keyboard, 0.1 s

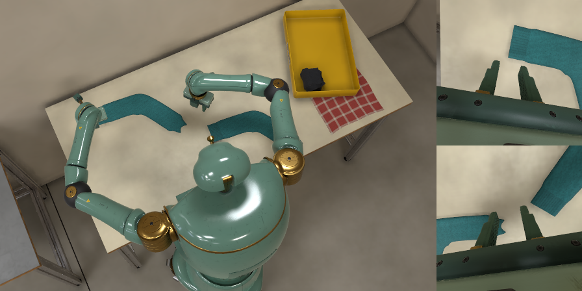R -16 1778 875, 2 100 2, 90 -1 -44, 37. L -433 1771 804, -14 93 34, 93 0 38, 33. Base. Camera 2679, 3 93 37, 100 -3 0

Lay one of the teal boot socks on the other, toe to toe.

R> a22 f1 s8 e2 x5 L> a1 f3 w14 i1 j1
